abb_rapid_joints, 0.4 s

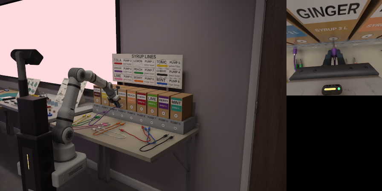R joints 1 19 97 -10 32 18, 693 -28 137, 53 -10 -84, -20 -98 -1, 17. Torso joints 340. Base. Camera -1031 -1123 639, 88 43 -20, 44 -90 0
MoveAbsJ [0.6,19.1,97.3,-10.4,31.9,18.2], vmax, fine, tool0;
g_MoveTo 16.5;
Set_torso [339.7];
Set_base [0.0,0.0,0.0];

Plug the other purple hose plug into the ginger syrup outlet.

MoveAbsJ [0.9,20.5,95.2,-9.9,32.4,17.4], vmax, fine, tool0;
g_MoveTo 0.0;
Set_base [0.1,0.0,0.0];
